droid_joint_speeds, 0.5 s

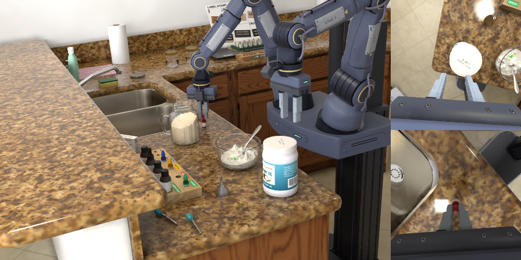R joints -39 39 -57 114 20 39 106, 409 -246 50, 1 0 -100, -75 66 0, 11. L joints 11 9 -1 91 -21 77 2, 413 371 238, 0 1 -100, 17 -99 -1, 38. Torso joints 584. Base. Camera 1148 1483 732, -35 -86 -37, -91 40 -7

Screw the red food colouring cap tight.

[-0.03, -0.02, -0.03, 0.00, -0.01, 0.01, 0.02, 0.73, 0.00, 0.00, 0.00, 0.00, 0.00, 0.00, 0.00, 0.65, 0.000, 0.000, 0.000, 0.000]
